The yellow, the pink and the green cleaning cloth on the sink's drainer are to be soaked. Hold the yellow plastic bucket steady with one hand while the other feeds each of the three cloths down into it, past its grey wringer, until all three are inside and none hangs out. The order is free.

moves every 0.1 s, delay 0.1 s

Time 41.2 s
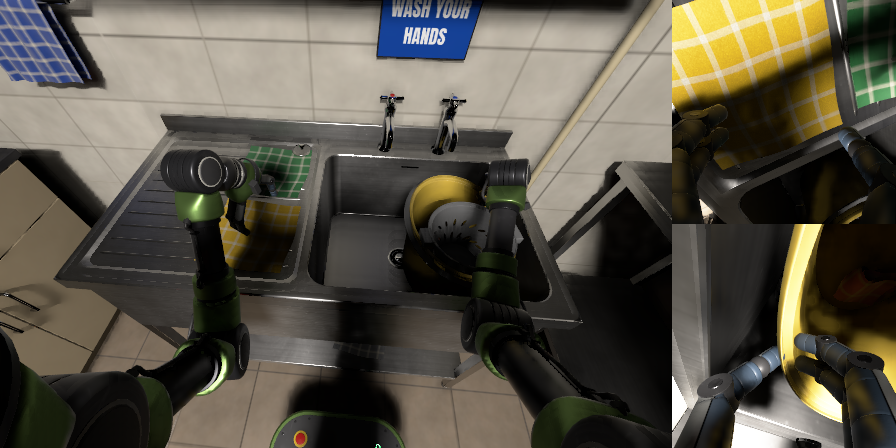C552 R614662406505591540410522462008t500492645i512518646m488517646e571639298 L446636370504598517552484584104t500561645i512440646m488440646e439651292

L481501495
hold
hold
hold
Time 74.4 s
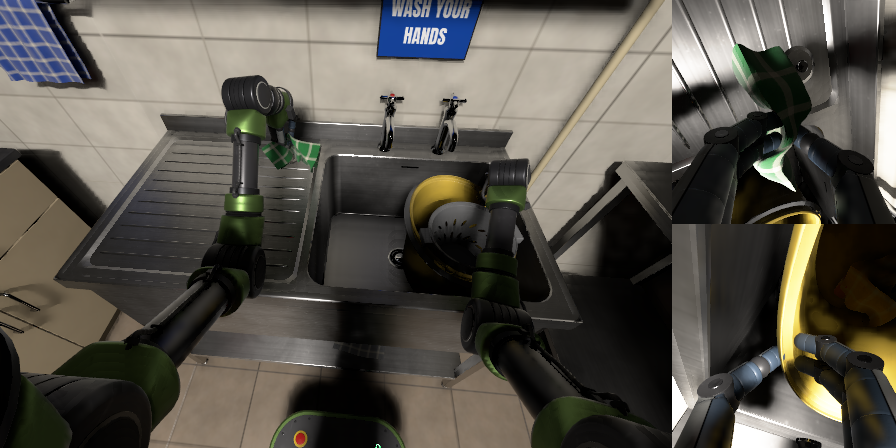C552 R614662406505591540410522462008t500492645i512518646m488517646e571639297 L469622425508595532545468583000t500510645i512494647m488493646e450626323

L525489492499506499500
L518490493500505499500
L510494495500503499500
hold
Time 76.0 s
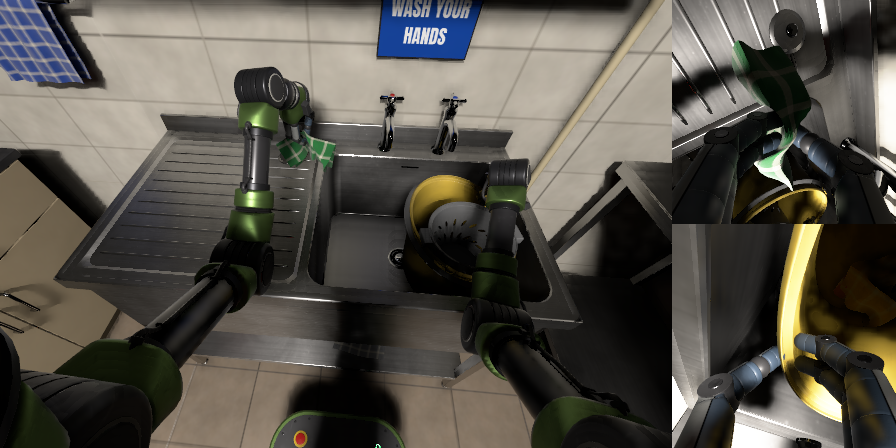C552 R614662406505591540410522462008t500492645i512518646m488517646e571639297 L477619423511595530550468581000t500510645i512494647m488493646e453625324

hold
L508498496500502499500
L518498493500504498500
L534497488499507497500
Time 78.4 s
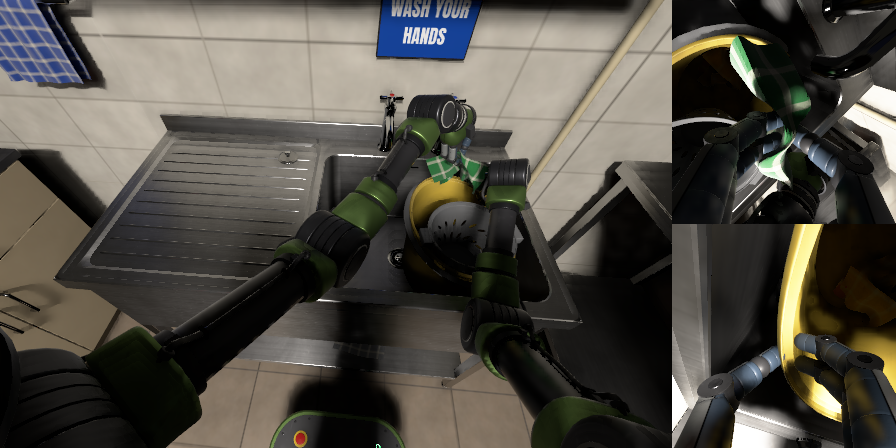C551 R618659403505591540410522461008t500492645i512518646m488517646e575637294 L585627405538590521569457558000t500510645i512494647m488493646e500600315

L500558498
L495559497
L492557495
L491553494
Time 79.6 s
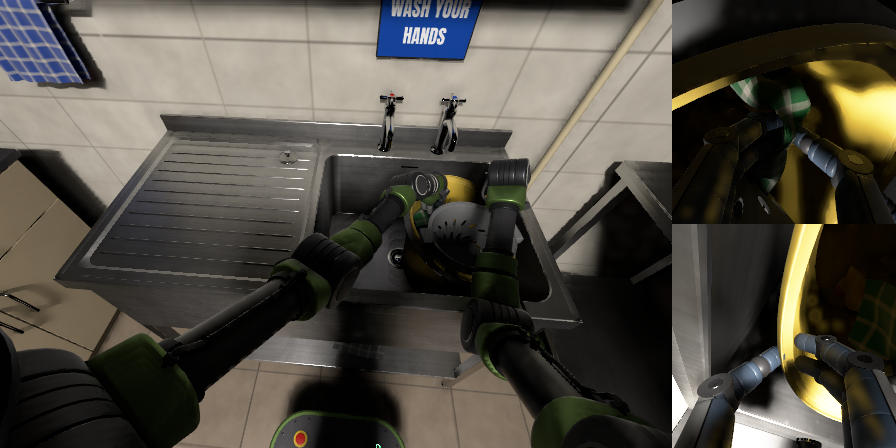C551 R618659403505591540410522461008t500492645i512518646m488516646e575637294 L581671402539590521569457558000t500510645i512494647m488493646e496611312

hold
hold
hold
L498498497
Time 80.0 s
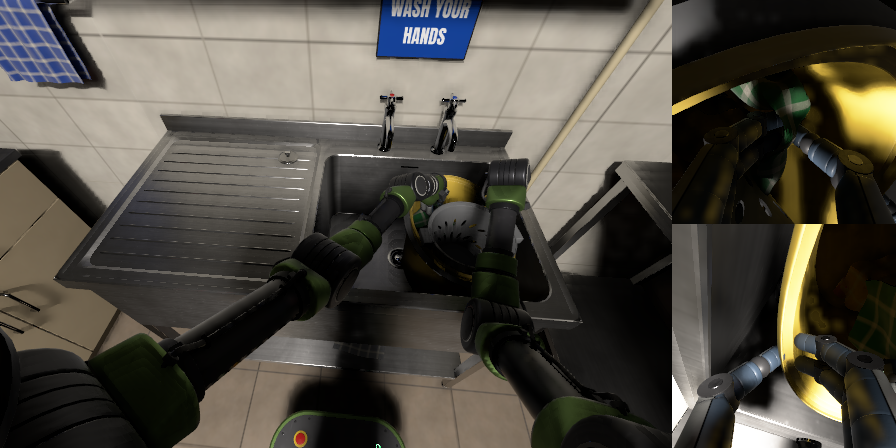C551 R618659403505591540410522461008t500492645i512518646m488516646e575637294 L581671402539590521569457558000t500510645i512494647m488493646e496611312

L497497496
hold
L497497497
hold
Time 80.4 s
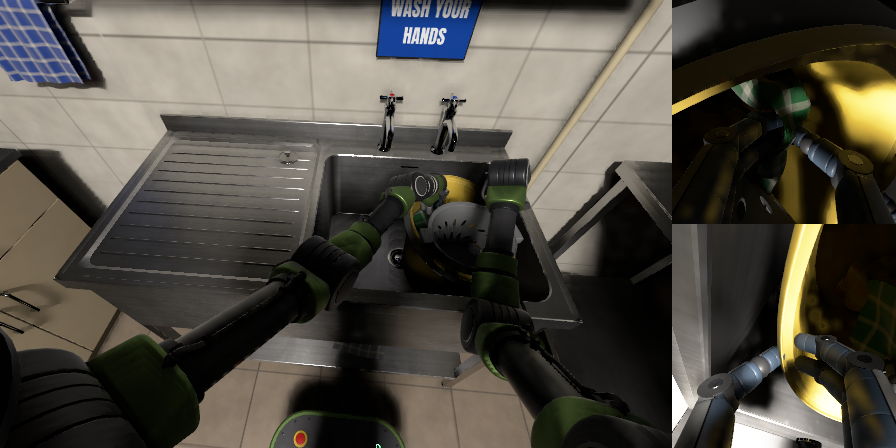C551 R618659403505591540410522461008t500492645i512518646m488516646e575637294 L580670402539590521569457558000t500510645i512494647m488493646e495612311

hold
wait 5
Lt500483491i500514493m500511495
Lt500497497i500499498m500499499
Lt500509501i500488500m500489501
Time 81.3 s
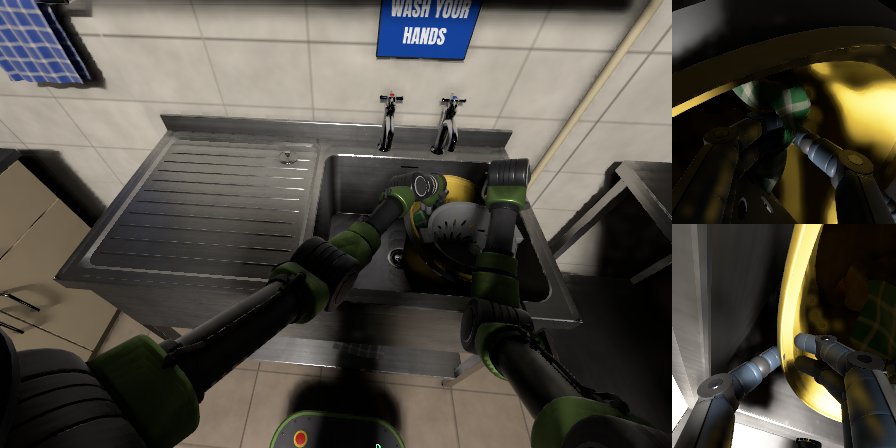C551 R618659403505591540410522461008t500492645i512518646m488516646e575637294 L580670402539590521569457558000t500510644i512493646m488492645e495613311

Lt500511501i500486500m500487501
Lt500512502i500487501
Lt500506500i500494500
Lt500502500m500499500
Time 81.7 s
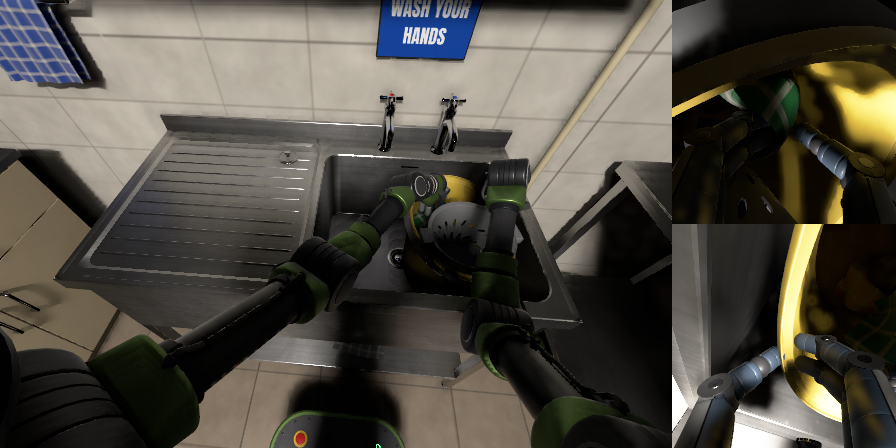C551 R618659403505591540410522461008t500492645i512518646m488516646e575637294 L580670402539590521569457558024t500521645i512480647m488480647e495613311

Lt500503500i500497500m500497500
Lt500511500i500489500m500489500
L498498497
Li500492500m500492500
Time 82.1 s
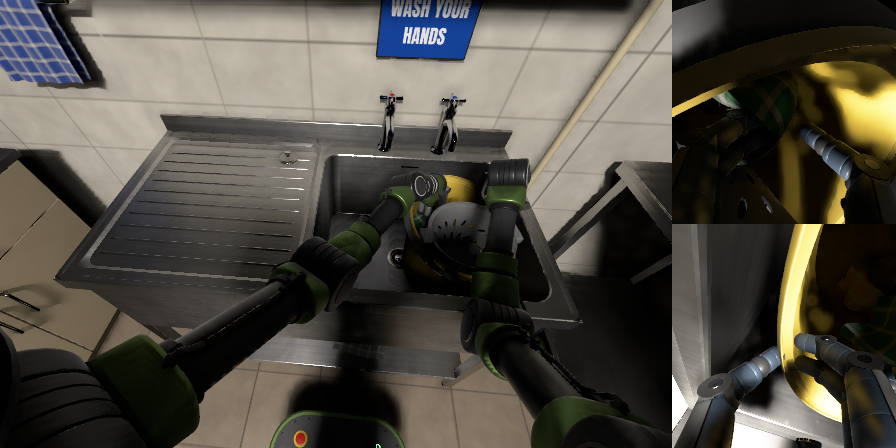C551 R618659403505591540410522461008t500492645i512518646m488516646e575637294 L580670402539590521569457558042t500530645i512471647m488471647e495613311

Lt500503500
hold
hold
hold
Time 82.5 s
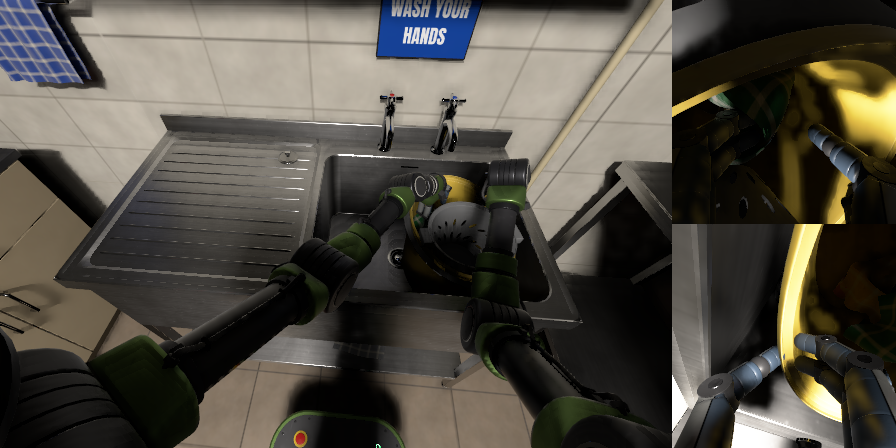C551 R618659403505591540410522461008t500492645i512518646m488516646e575637294 L580670402539590521569457558045t500532645i512470647m488470647e495613311

L498497498
L499491499
L501484500
L504471502
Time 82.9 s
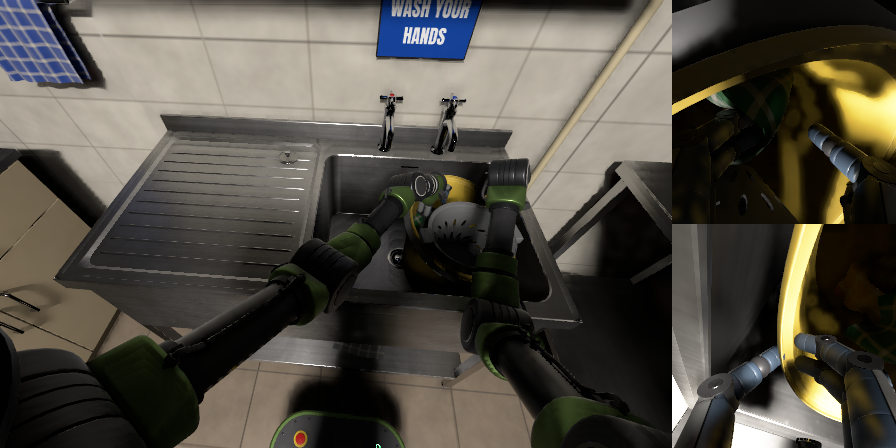C551 R618659403505591540410522461008t500492645i512518646m488516646e575637294 L580668402539590521569457558045t500532645i512470647m488470647e495613311

L507458504
L509446505
L509439505
L505437505
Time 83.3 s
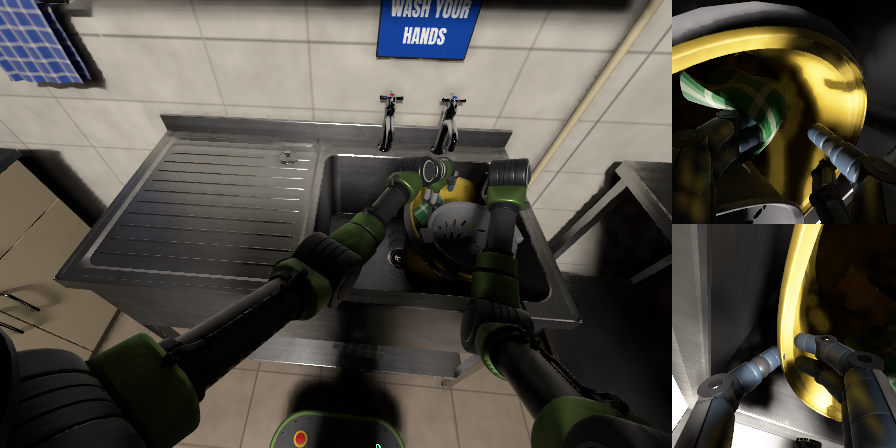C551 R618659403505591540410522461008t500492645i512518646m488516646e575637294 L583653404539590521569456558045t500532645i512470647m488470647e497609312

L498440505
L484449506500498500500
L468462506500497501500
L451475507500495501500
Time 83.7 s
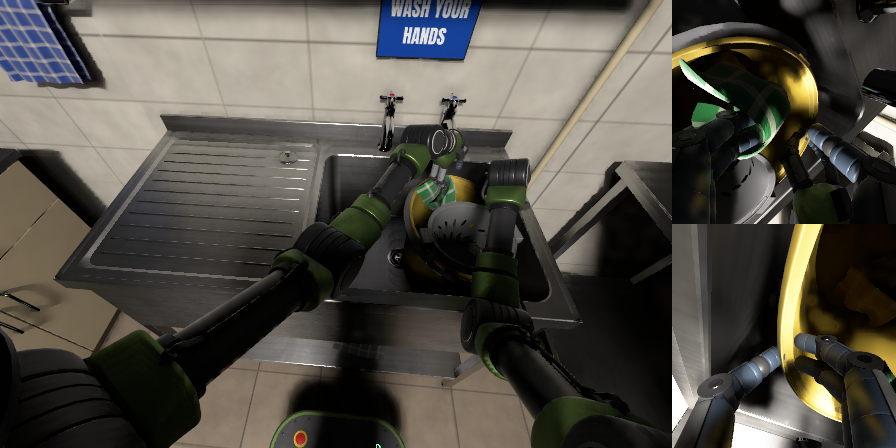C551 R617659403504591540410522461008t500492645i512518646m488516646e575637294 L580636406538590522568457559045t500532645i512470647m488470647e496607314

L438486508500495501500
L432492508500494501500
L430495508500494501500
L430496508500494502500
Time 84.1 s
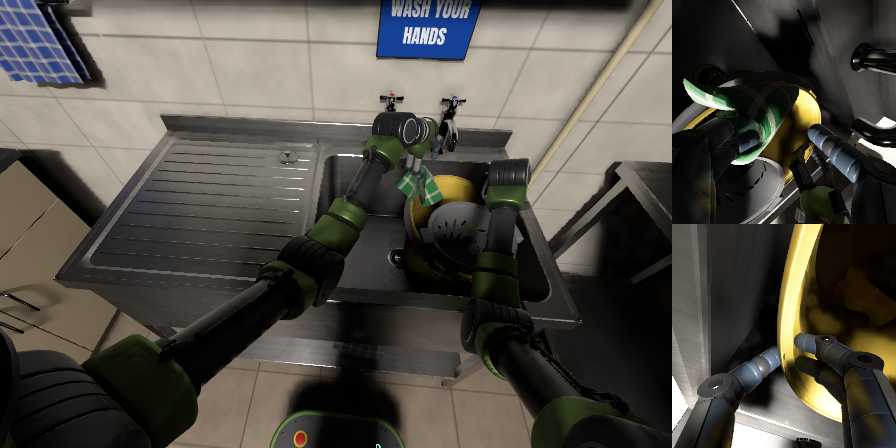C551 R618659403505591540410522461008t500492645i512518646m488516646e575637294 L556632410535590525564457563045t500532645i512470647m488470647e486617313

L429497509501494502500
L429497509501494502500
L429497510501494501500
L430497512500494501500
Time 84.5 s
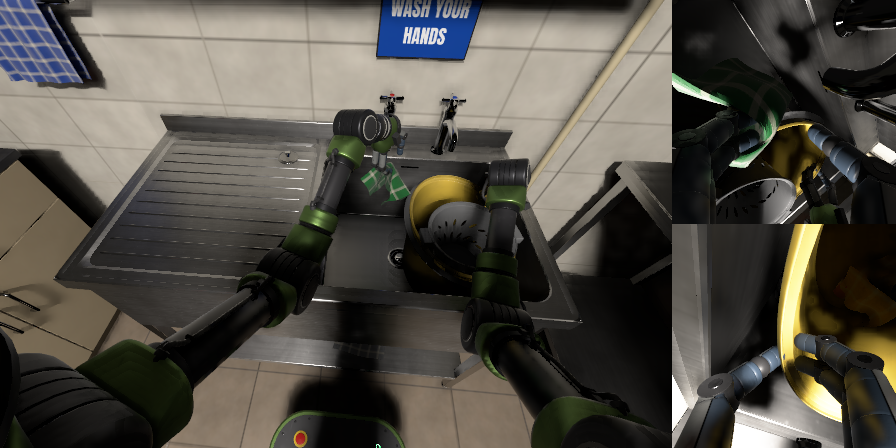C551 R618659403505591540410522461008t500492645i512518646m488516646e575637294 L536631413532590528561457567045t500532645i512470647m488470647e476624313

L431497515500493501500
L433498518501494501500
L434500522501494501500
L434501525501494501500
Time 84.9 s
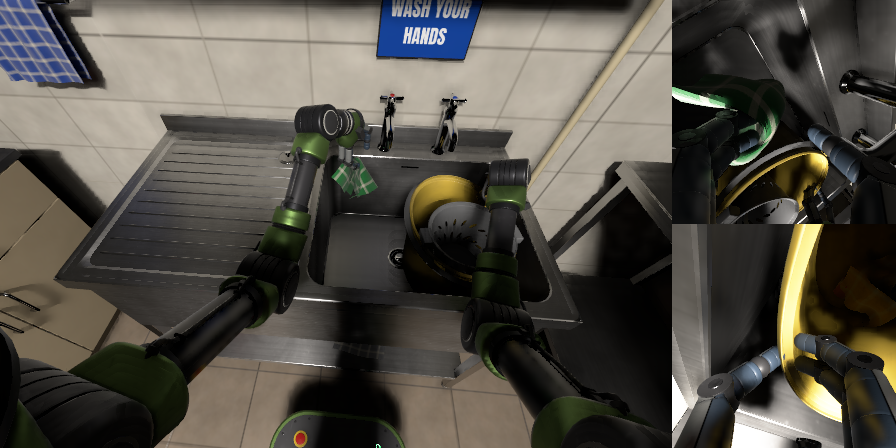C552 R614662406505591540410522462008t500492645i512518646m488516646e571639298 L507633424529590531556457571045t500532645i512470647m488470647e462629319

L434501527501494501500
L434501527501494501500
L436501527501494501500
L436501528501494501500
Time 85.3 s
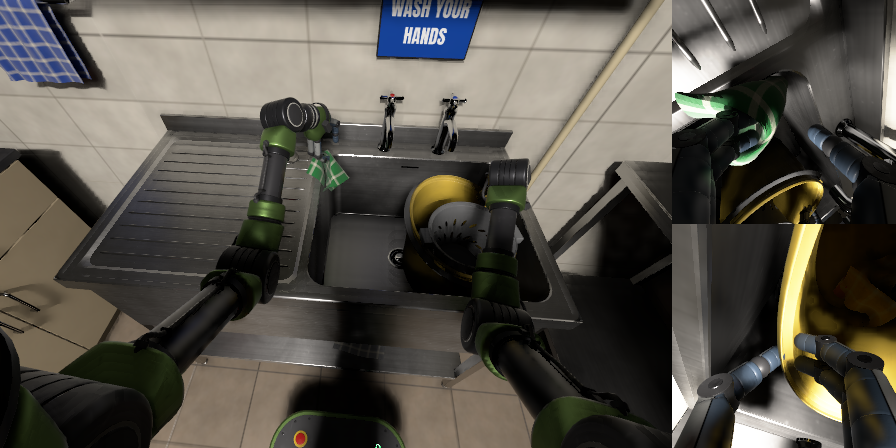C552 R614662406505591540410522462008t500492645i512518646m488516646e571639297 L488634433527590534552457574045t500532645i512470647m488470647e453627323

L436501528501494501500
L437501527502494501500
L441501524502494501500
L452502519502495500500
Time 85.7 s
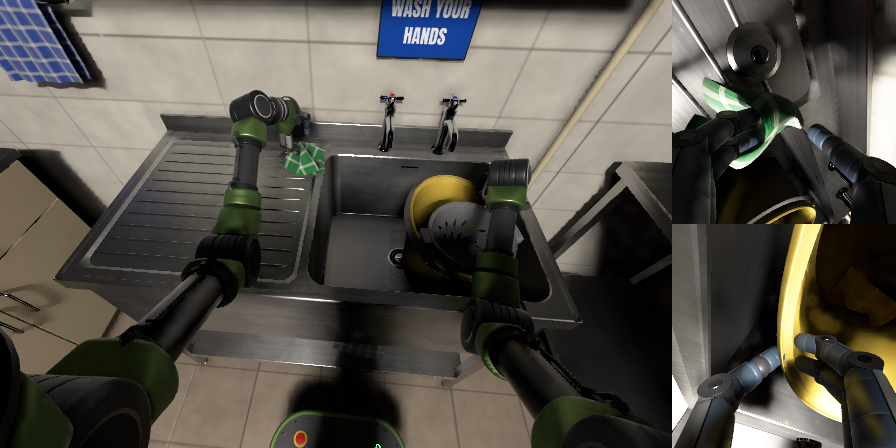C552 R614662406505591540410522462008t500492645i512518646m488516646e571639297 L468635442523590536548457577045t500532645i512470647m488470647e444622327

L465501513
L479500507501498500500
hold
hold
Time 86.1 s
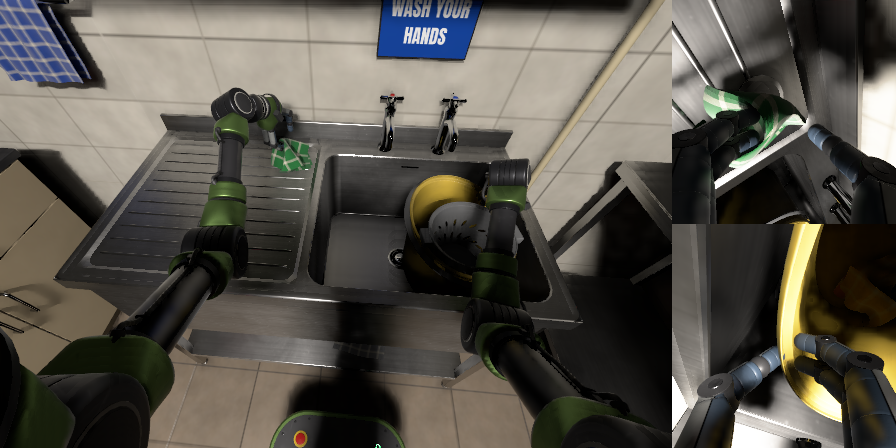C552 R614662406505591540410522462008t500492645i512518646m488516646e571639297 L459635446523590538545456577045t500532645i512470647m488470647e440619329

hold
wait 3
L501500499
L501500500
hold
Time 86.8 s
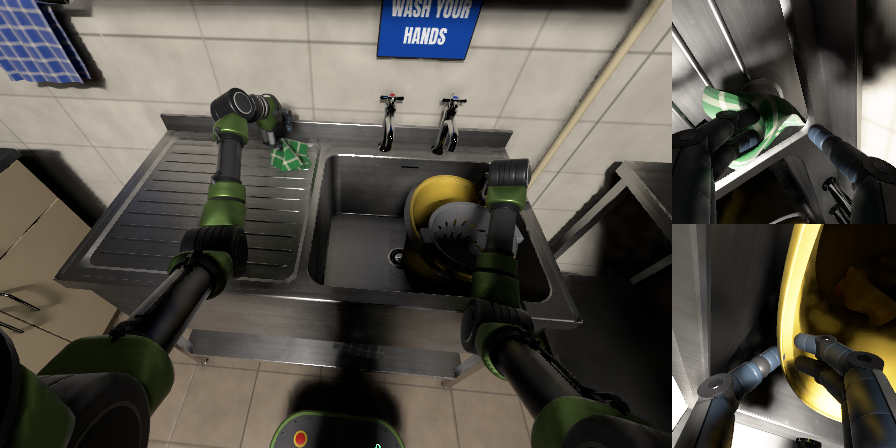C552 R614662406505591540410522462008t500492645i512518646m488516646e571639297 L459636446522590538545456577045t500532645i512470647m488470647e440619329

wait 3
Lt500498500i500503500m500503500
Lt500495500i500505500m500505500
Li500505500m500505500
Lt500495500i500505500m500505500
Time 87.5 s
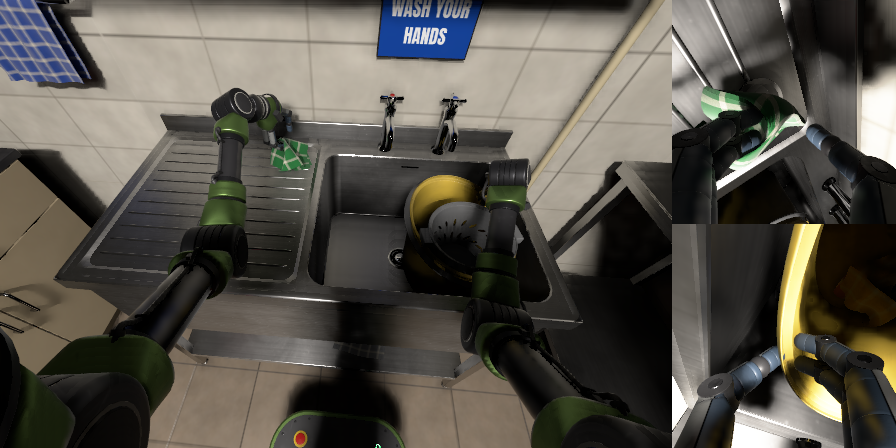C552 R614662406505591540410522462008t500492645i512518646m488516646e571639297 L459636447522590538545456577038t500528645i512473647m488473647e441619329

Lt500498500i500502500m500502500
Lt500491497i500507498m500507498
Lt500498500i500501500m500502500
L500498499t500492498i500507499m500507499
Lt500498502i500503501m500503501
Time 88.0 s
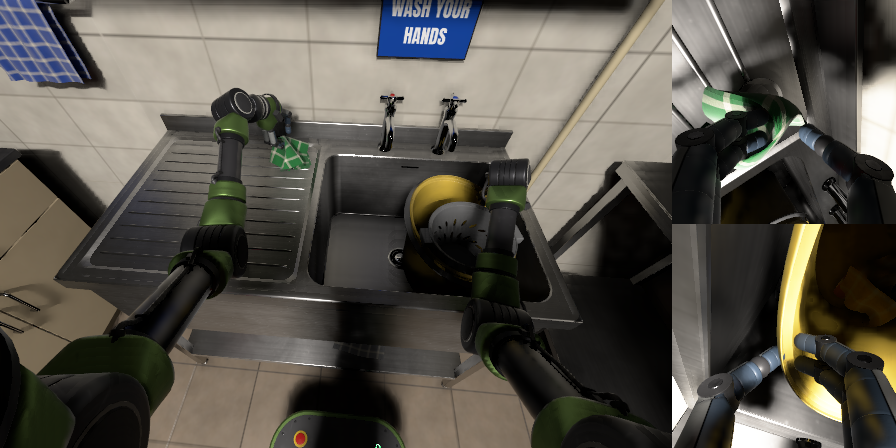C552 R614662406505591540410522462008t500492645i512518646m488516646e571639297 L459636447522590538545456577026t500522644i512478646m488479646e441619329

Li500504501m500504501
L500498499t500498502i500503501m500504501
Lt500495499i500504499m500504499
Lt500484494i500512496m500512496
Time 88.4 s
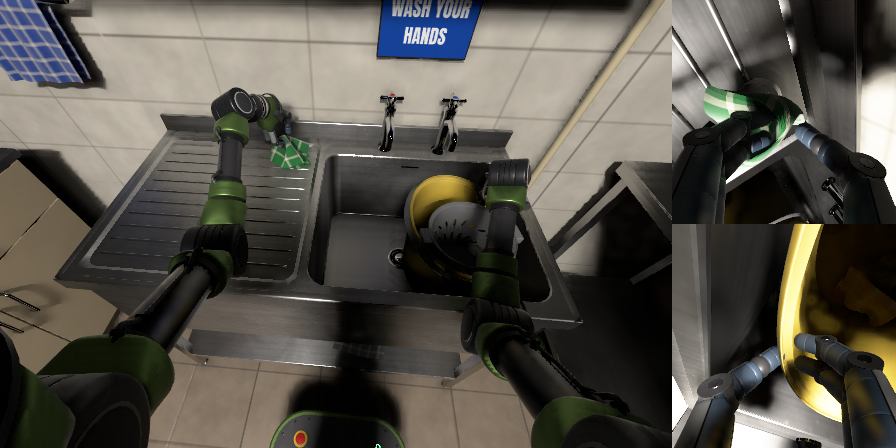C552 R614662406505591540410522462008t500492645i512518646m488516646e571639297 L459635447522590538545456577018t500518646i512482647m488483647e441619329

Lt500499500i500502500m500501500
Lt500500501i500500501m500501501
Lt500501503i500501502m500501502
Lt500497501i500504501m500504501
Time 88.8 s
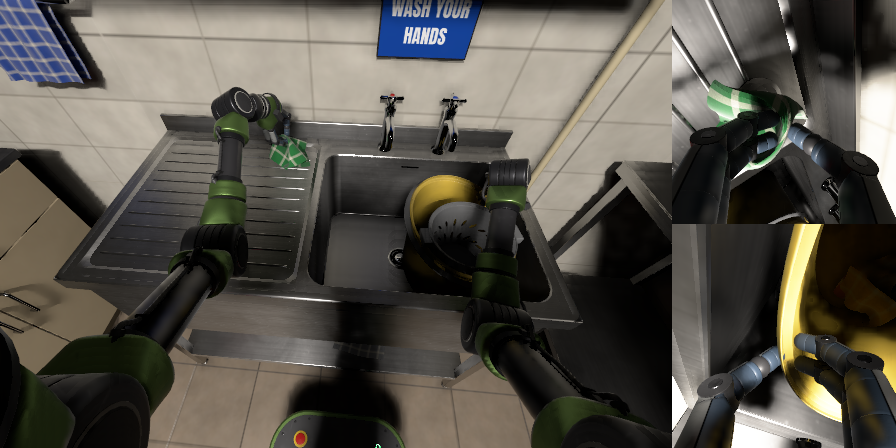C552 R614662406505591540410522462008t500492645i512518646m488516646e571639297 L459635447522590538545456577011t500514645i512486647m488486647e441619329

L500498499t500495500m500505500
Lt500495500i500506500m500506500
Lt500495500i500506500m500506500
L500498498t500495500i500506500m500506500
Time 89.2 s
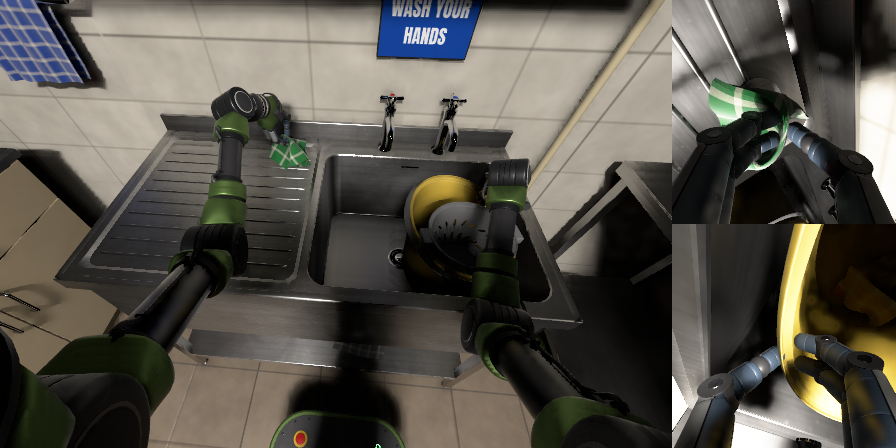C552 R614662406505591540410522462008t500492645i512518646m488516646e571639297 L459635447522590538545456577002t500510646i512490647m488491647e441619329

L499494497t500493499i500507499m500508499
L499488495t500498499i500508499m500508499
L500478491499500501500t500488495i500510496m500510496
L503469486t500478489i500518491m500518491
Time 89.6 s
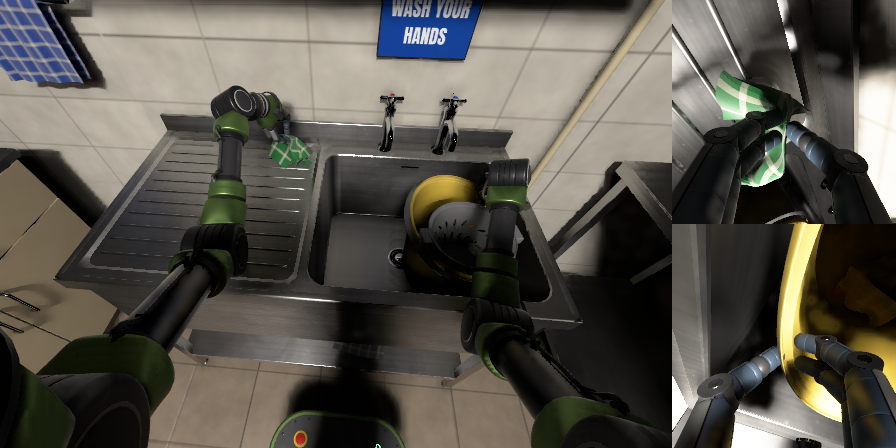C552 R614662406505591540410522462008t500492645i512518646m488516646e571639297 L459632446522590538545456578001t500511647i512493649m488493649e441619329

L507461478498501502500t500469482i500524487m500524486
L511458471496502503500i500524487
L512462471496503504500
L510469475496502503500
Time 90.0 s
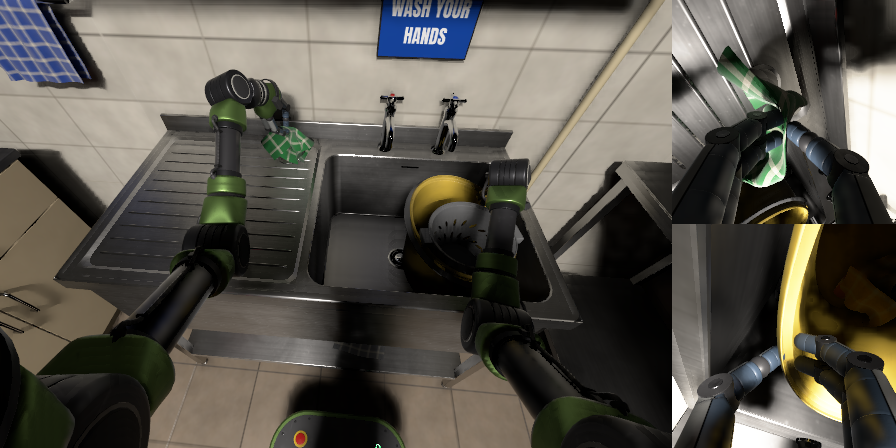C552 R614662406505591540410522462008t500492645i512518646m488516646e571639297 L461621439520591536547459578000t500510647i512493648m488493648e442618329

L506481483
L503490491
hold
hold
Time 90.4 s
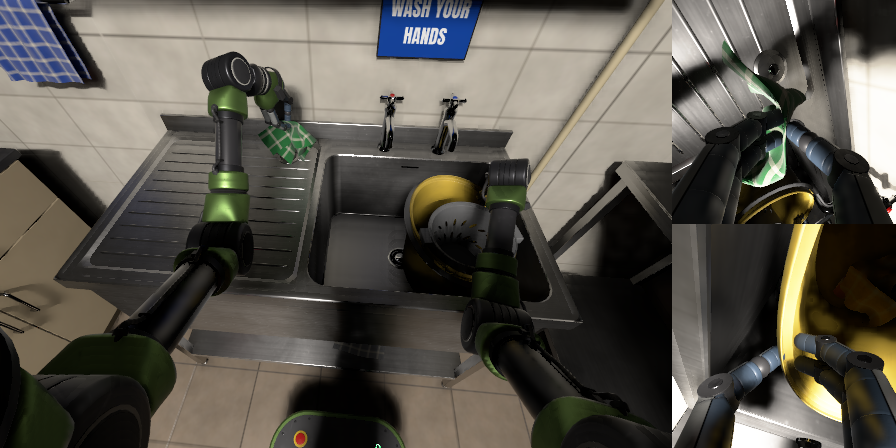C552 R614662406505591540410522462008t500492645i512518646m488516646e571639297 L463615434519593533549462578000t500510647i512493648m488493648e443618330

hold
hold
hold
hold
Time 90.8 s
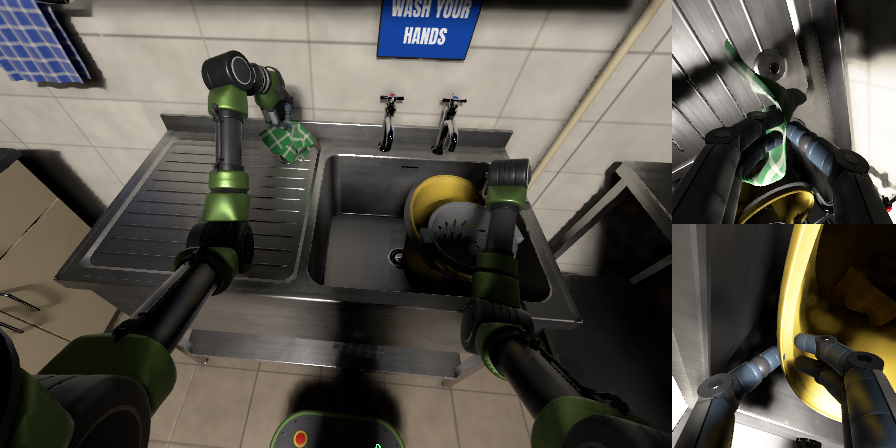C552 R614662406505591540410522462008t500492645i512518646m488516646e571639297 L464615434519593533549462579000t500510647i512493648m488493648e444617330

hold
hold
hold
L506499496500501500500
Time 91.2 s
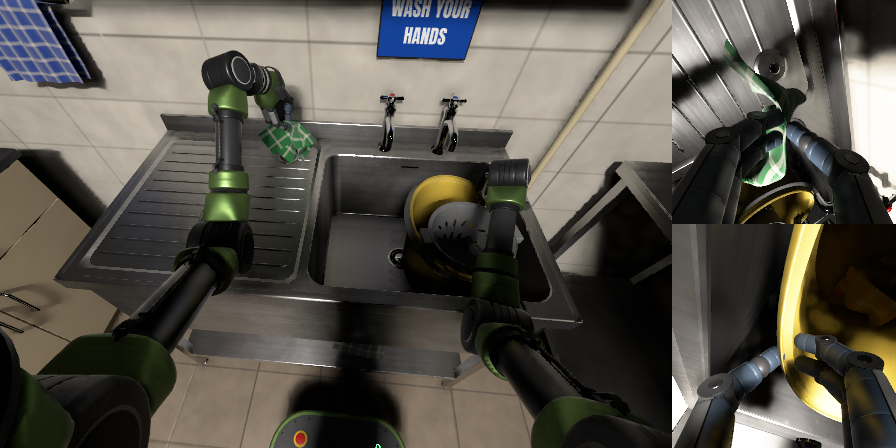C552 R614662406505591540410522462008t500492645i512518646m488516646e571639297 L464615434519593533549462578000t500510647i512493648m488493648e444617330

L515499493500502500500
L531499487500503500500
L545499482500504499500
L556498479499506498500
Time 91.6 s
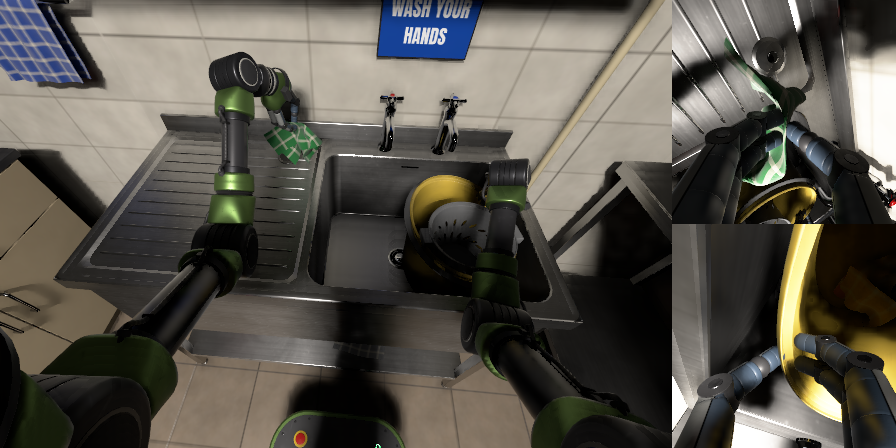C552 R614662406505591540410522462008t500492645i512518646m488516646e571639297 L475615430520593532552462577000t500510647i512493648m488493648e448619328

L561498478499506498500
L564498477499507498500
L565498477499507498500
L565500477499507498500
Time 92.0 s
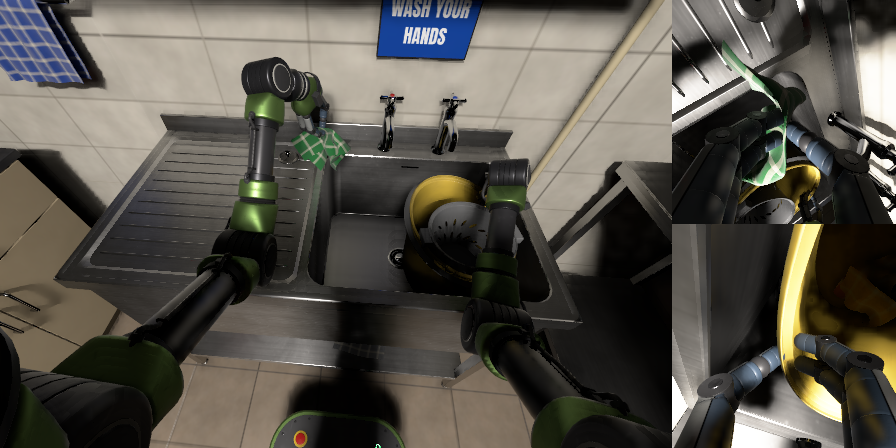C552 R614662406505591540410522462008t500492645i512518646m488516646e571639297 L493614423524593529556462573000t500510647i512493648m488493648e457621326

L565501477500506498500
L564502477500506497500
L564501477500506497500
L565500480500507497500
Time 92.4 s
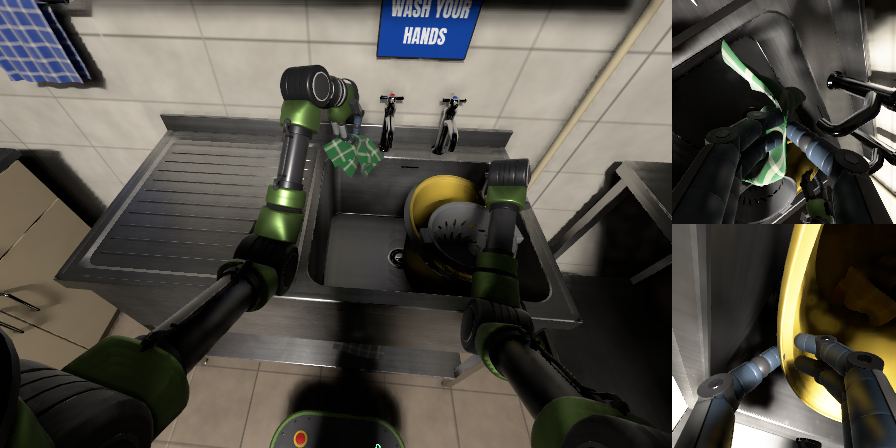C552 R614662406505591540410522462008t500492645i512518646m488516646e571639297 L515615416528592527561461569000t500510647i512493648m488493648e467622323

L566500485500507498500
L567499490500507497500
L568500493500507497500
L568499495500507497500
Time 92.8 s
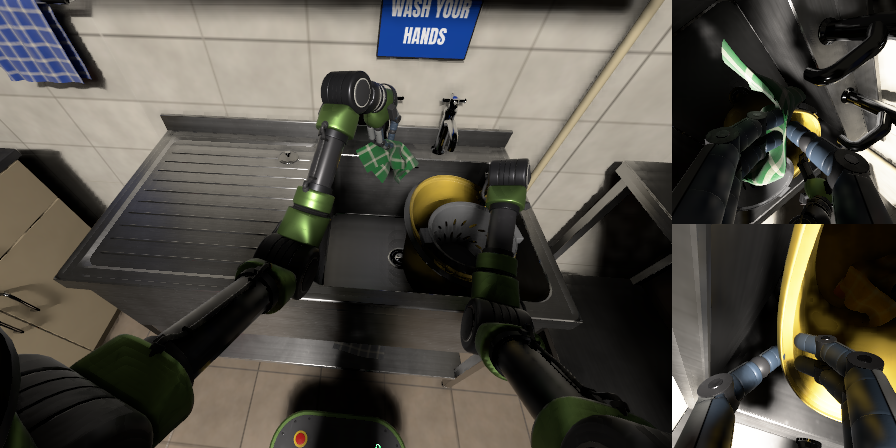C552 R614662406505591540410522462008t500492645i512518646m488516646e571639298 L538615412533591524565460565000t500510647i512493648m488493648e477618322

L568500495500507497500
L568501495500506497500
L567503495501506497500
L564509495501505498500
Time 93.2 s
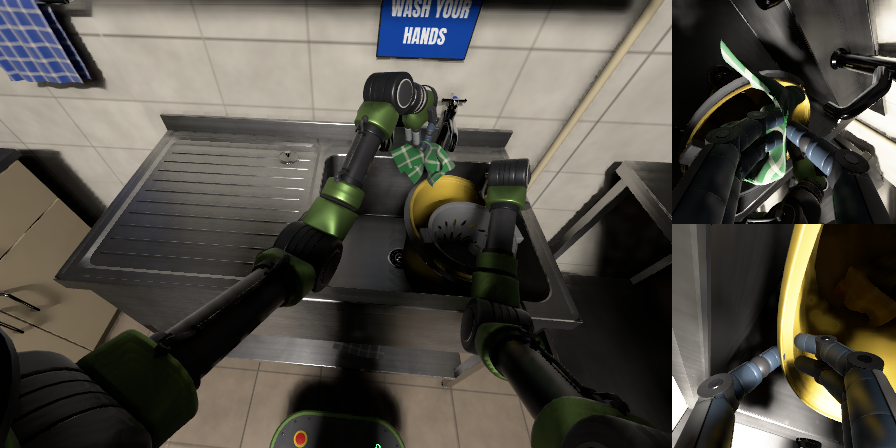C552 R614662406505591540410522462008t500492645i512518646m488516646e571639297 L561616411537591521569458560000t500510647i512493648m488493648e487610322

L560515496501503498500
L550525496
L539534496
L524544496
